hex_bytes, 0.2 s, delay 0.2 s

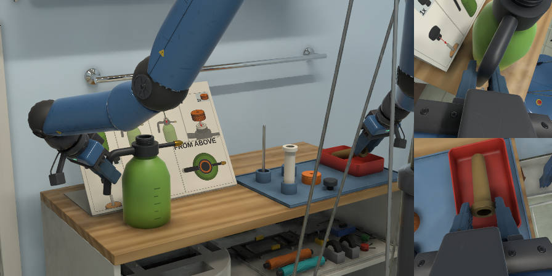R 437 516 1800, -33 78 53, 85 0 52, 38. L -221 465 1414, 45 71 54, 75 3 -66, 22. Base. Camera 594, 0 26 97, 100 1 0

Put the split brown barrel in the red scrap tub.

7997FE872800800800FFF800800800800800800FEE800800800
